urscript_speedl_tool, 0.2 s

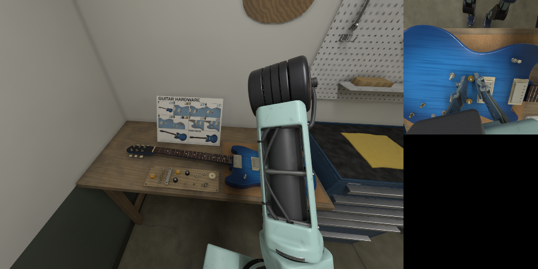R 334 616 426, -1 100 0, -99 -1 -16, 21. Base. Head 15 42. Camera 687, 0 67 74, 100 0 0

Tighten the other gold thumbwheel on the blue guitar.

speedl(in_tool([0.000, 0.003, -0.028, 0.00, 0.00, 0.00]), a=5)
rq_move(216)
set_base([0.000, 0.000, 0.00])
set_head([0.00, 0.00])
